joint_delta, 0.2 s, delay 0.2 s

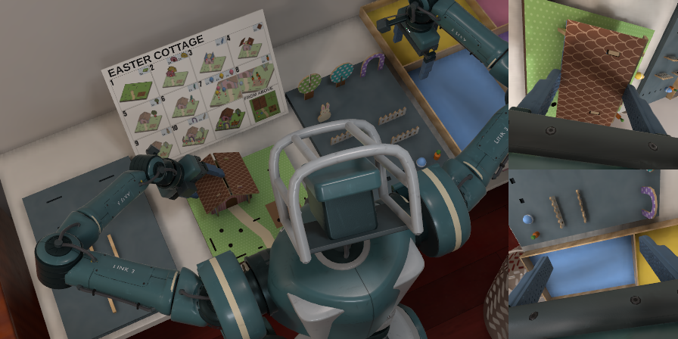R joints 108 70 -96 91 -83 102 -68, 450 -420 246, 0 0 -100, 100 0 0, 110. L joints 102 55 -120 112 -62 42 39, 416 133 106, 0 -58 -82, 0 -82 58, 78. Torso joints 379. Base. Camera -360 291 1614, 45 -16 -88, -41 -91 -4

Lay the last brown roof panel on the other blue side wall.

R500500500499500500500500 L496493497500492491506490 B500500500
